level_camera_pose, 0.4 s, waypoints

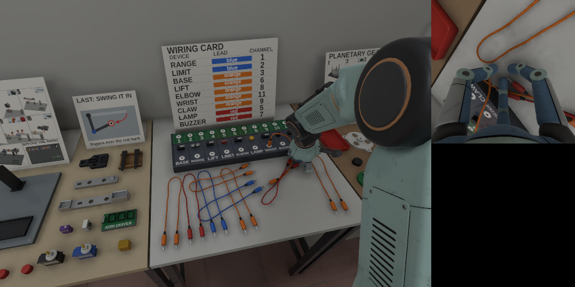R 321 580 474, 35 91 21, -80 41 -45, 21, tips 0 -19 146, 16 9 146, -16 9 146. Base. Camera 598, 0 72 70, 100 0 0
R580645369535591521420541455021t500500500i500500500m500500500 B500500500

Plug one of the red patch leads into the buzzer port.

R580645368536591520420541456027t500499500i504505502m498504501
